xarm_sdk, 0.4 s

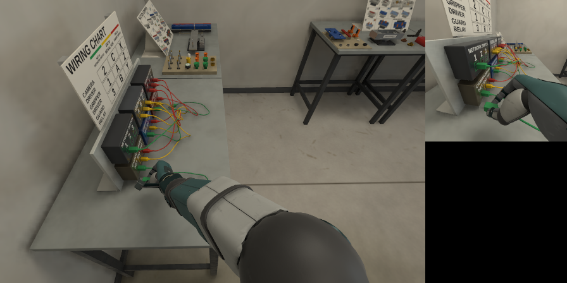R 28 647 99, -50 45 -74, 68 74 -2, 1, tips 15 36 124, 16 60 125, 6 45 63. Base. Head 53 49. Camera -12 235 698, 40 52 -75, 79 -61 0
arm.set_servo_cartesian([27.9, 647.5, 99.1, -178.6, -42.2, 136.5])
arm.set_gripper_position(10)
arm.move_thumb(15.5, 36.4, 123.8)
arm.move_index(15.5, 60.3, 125.3)
arm.move_middle(6.4, 44.8, 63.1)
base.move(0.0, 0.0, 0.0)
head.move(52.6, 48.7)

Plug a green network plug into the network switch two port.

arm.set_servo_cartesian([28.3, 647.7, 98.8, -178.7, -42.2, 136.4])
arm.set_gripper_position(0)
arm.move_thumb(20.3, 72.2, 104.2)
arm.move_index(23.6, 23.3, 104.4)
arm.move_middle(6.3, 44.3, 63.7)
base.move(45.3, 1.3, 3.5)
